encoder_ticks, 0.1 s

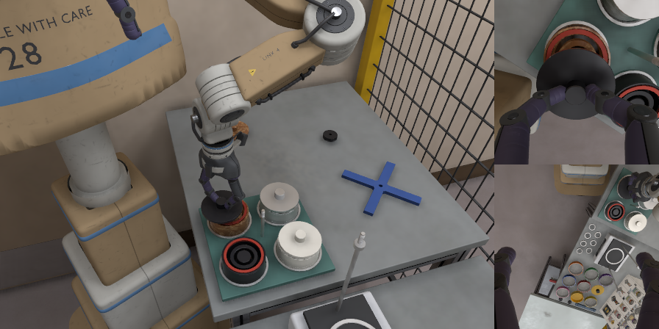R joints 150 -5 -100 82 -84 61 85, 282 -36 572, 0 0 -100, 0 100 0, 126, tips 0 -74 146, 0 74 147. L joints 72 20 -118 124 -70 -33 29, 195 189 111, -1 0 -100, 95 30 -1, 17, tips 0 16 146, 0 -17 146. Torso joints 668. Base. Camera 660 -111 740, -57 45 -69, 63 78 -1
3756,1986,909,2984,1091,2745,3019,126,0,-74,146,0,74,147,2862,2280,700,3455,1257,1669,2380,17,0,16,146,0,-17,146,668,0,0,2048

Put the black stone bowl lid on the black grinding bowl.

3756,1986,910,2985,1091,2744,3020,126,0,-74,146,0,74,147,2880,2272,730,3382,1271,1726,2314,2,0,-1,138,0,8,135,668,0,0,2048
